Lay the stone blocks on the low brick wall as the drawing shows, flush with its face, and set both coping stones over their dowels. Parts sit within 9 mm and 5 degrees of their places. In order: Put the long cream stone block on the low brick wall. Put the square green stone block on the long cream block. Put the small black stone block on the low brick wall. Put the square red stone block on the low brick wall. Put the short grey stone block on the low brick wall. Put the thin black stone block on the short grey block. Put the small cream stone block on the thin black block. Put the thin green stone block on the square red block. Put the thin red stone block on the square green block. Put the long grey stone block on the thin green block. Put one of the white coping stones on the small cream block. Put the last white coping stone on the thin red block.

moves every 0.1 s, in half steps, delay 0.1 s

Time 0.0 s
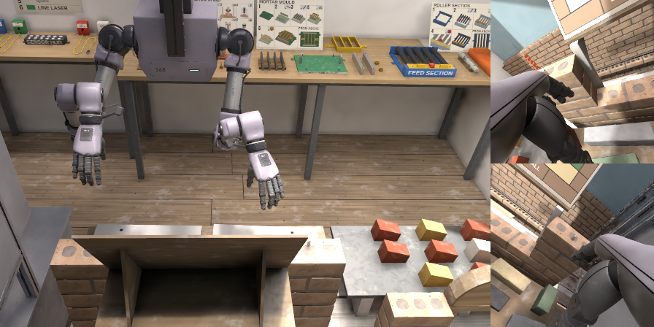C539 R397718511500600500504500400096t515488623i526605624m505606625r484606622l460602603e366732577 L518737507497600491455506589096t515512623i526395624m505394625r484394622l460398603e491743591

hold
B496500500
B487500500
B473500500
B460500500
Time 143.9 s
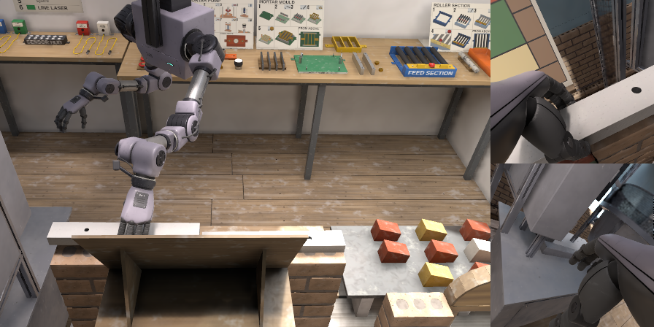C539 R324776648479594474442467426085t515496624i525597626m505597626r485597622l462596606e406759729 L427729457472596496497503600050t516487625i523422626m505422626r486422622l465418610e455711558

L501502496
L501502496
L501502496
L501502496
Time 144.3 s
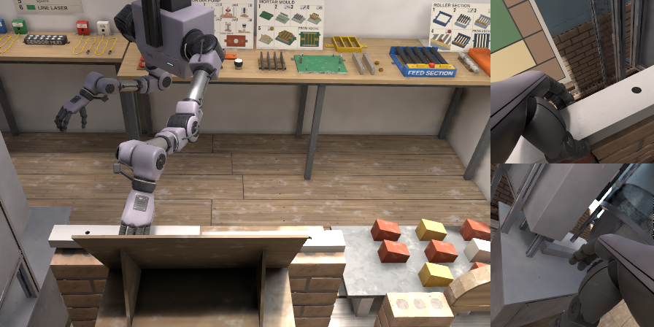C539 R324776648479594474442467426085t515496624i525597626m505597626r485597622l462596606e406759729 L427732457473596496497503600050t516487625i523422626m505422626r486422622l465418610e455712558

L501504496
L501508496
L501508498
L501508498
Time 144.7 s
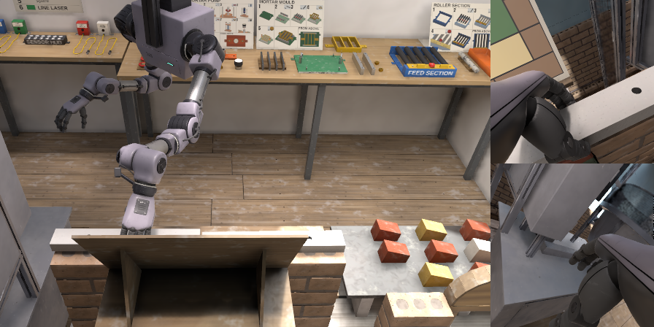C539 R324776648479594474442467426085t515496624i525597626m505597626r485597622l462596606e406759729 L427735457473596496497503600050t516487625i523422626m505422626r486422622l465418610e455714559

L501506496
L501500496
hold
L501492496501500498500
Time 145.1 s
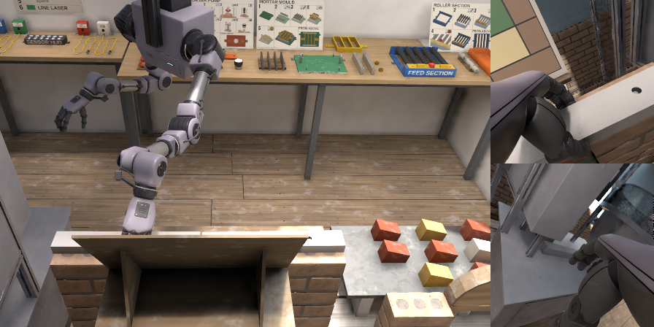C539 R324776647479594474442467426085t515496624i525597626m505597626r485597622l462596606e406759729 L427738457473596496497503600050t516487625i523422626m505422626r486422622l465418610e456715559

hold
hold
L499500497t502471494i499515497m500510497r500503500
Lt500490499i500505499m500503499r500501500
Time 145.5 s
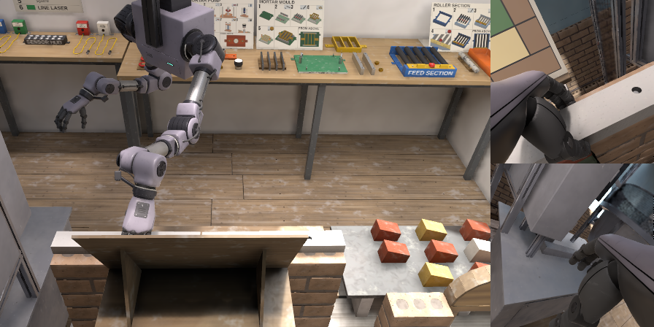C539 R324776647479594474442467426085t515496624i525597626m505597626r485597622l462596606e406759729 L427738456474596496497503600050t516487625i523423626m505422626r486422622l465418610e455715559

L501498498t500501500i500499500m500499500r500499500
L500494500l500499500
L501478504500500500500i500499500m500499500r500499500l500498500
L501462515500502500500t500499500i500499500m500499500r500498500
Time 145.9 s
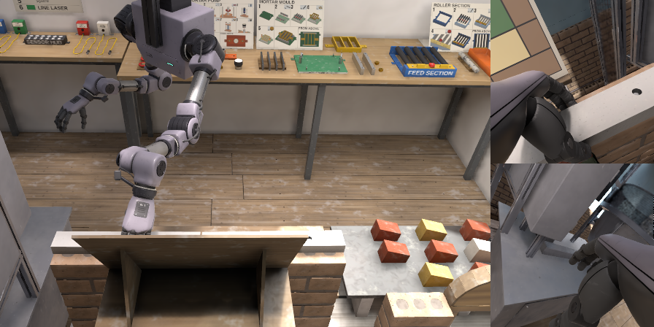C539 R324776647479594474442467426085t515496624i525597626m505597626r485597622l462596606e406759729 L427737456474596496497503600054t515490625i523421626m505421626r486421622l465418610e455715559

L501454539498506499500t500502500i500497500m500497500r500497500l499497500
L500456564496508499500t500505500i501494500m500495500r499494500l499495499
L502470584493512495500t500506500i501491500m500492500r499491500l498492498
L501478596493516495500t500507500i501490500m500490500r499490500l498491497
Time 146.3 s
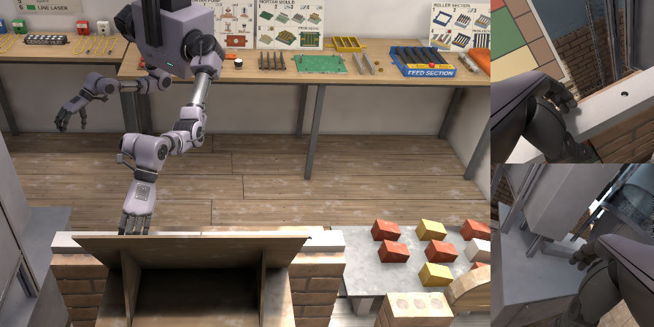C539 R324776647479594474442467426085t515496624i525597626m505597626r485597622l462596606e406759729 L427727465474596494501507600061t515492625i524416626m505416626r486416622l464413609e459720561

L500490600491520495500t500508500i501490500m500490499r499490500l498490496
L500496600489522496500t500508500i501491500m500491500r499491500l498492496
L498506599489522496500i500495500m500495500r500495500l499495498
L500510589493518495500l500499500
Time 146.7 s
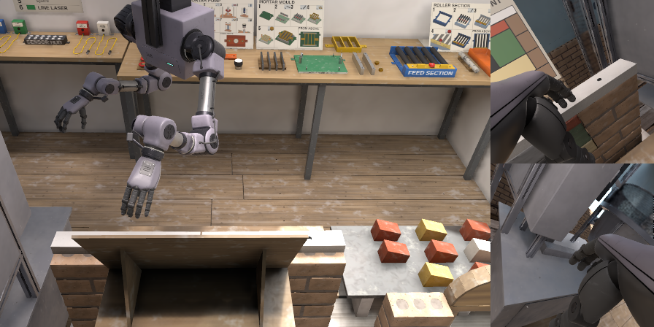C539 R324776647479594474442467426085t515496624i525597626m505597626r485597622l462596606e406759729 L427725485477596488515515598083t515502625i525404626m505404626r485403622l461402605e470733569

L501510573497514497500
L503508552
L502506529l500502501
hold
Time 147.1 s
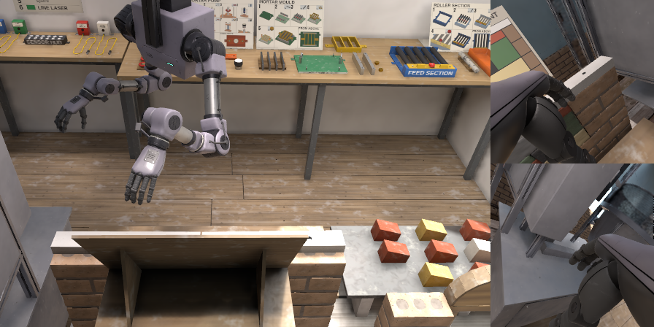C539 R324776647479594474442467426085t515496624i525597626m505597626r485597622l462596606e406759729 L428726498477597487522518596085t515503625i525403626m505404626r485403622l461402605e480740576

L499502502l500502501
Ll500502501
hold
L500500500
L500500500
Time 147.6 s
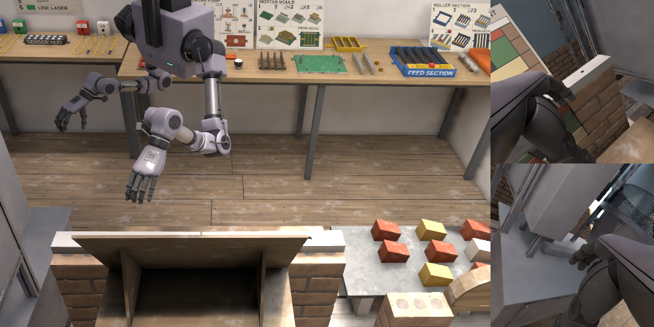C539 R324776647479594474442467426085t515496624i525597626m505597626r485597622l462596606e406759729 L428727499477597488523518596085t515503625i525403626m505404626r485403622l462404606e481741576

L501502503
hold
hold
hold
hold
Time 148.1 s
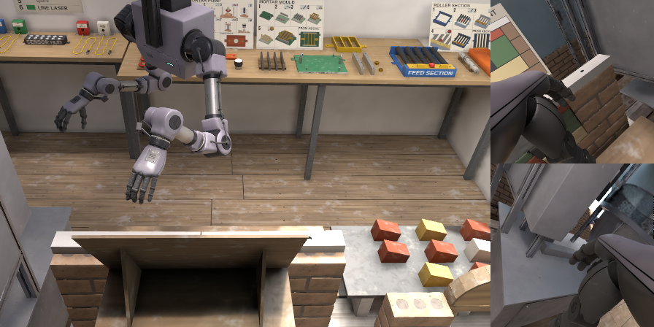C539 R324776647479594474442467426085t515496624i525597626m505597626r485597622l462596606e406759729 L428727499477597488523518596085t515503625i525403626m505404626r485403622l462404607e481741576

hold
hold
hold
hold
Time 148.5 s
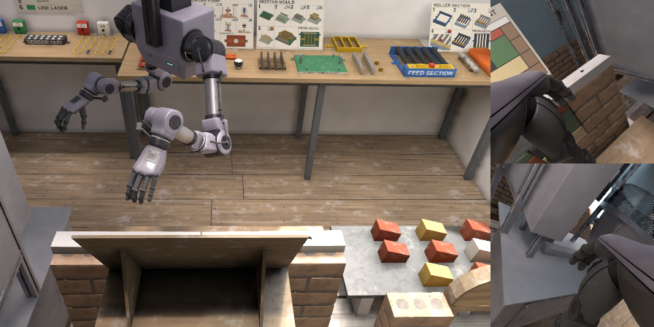C539 R324776647479594474442467426085t515496624i525597626m505597626r485597622l462596606e406759729 L428727499477597488523518596085t515503625i525403626m505404626r485403622l462404607e481741576

hold
hold
hold
hold
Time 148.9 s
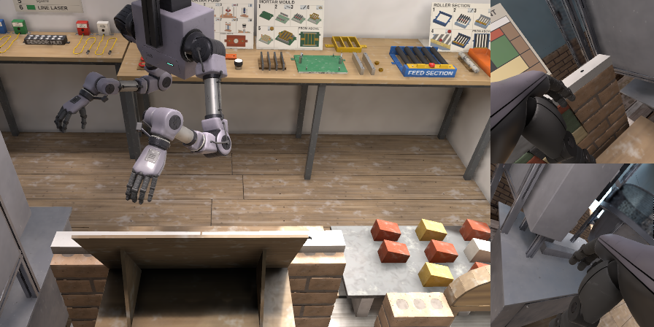C539 R324776647479594474442467426085t515496624i525597626m505597626r485597622l462596606e406759729 L428727499477597488523518596085t515503625i525403626m505404626r485403622l462404607e481741576

done
